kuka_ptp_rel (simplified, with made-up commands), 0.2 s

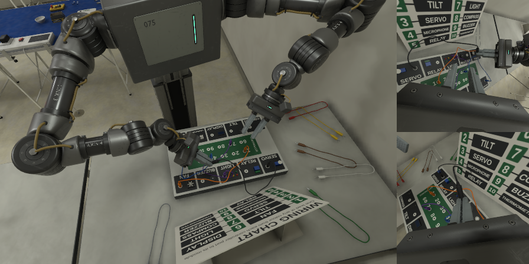R joints 72 33 -103 125 -21 -45 -87, 467 -17 168, 46 61 -64, 80 -60 0, 2. L joints 92 53 -104 131 -36 -12 -52, 455 138 250, 26 -64 -72, -59 -70 40, 27. Torso joints 794. Base. Camera 774 -129 831, -55 15 -82, 36 93 -6

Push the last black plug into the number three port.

R: PTP_REL {A1 -0.08, A2 0.00, A3 0.01, A4 -0.08, A5 0.07, A6 0.05, A7 -0.12}
R: GRIP(0.0)
L: PTP_REL {A1 -4.88, A2 -6.07, A3 1.18, A4 -0.48, A5 4.74, A6 -6.58, A7 7.18}
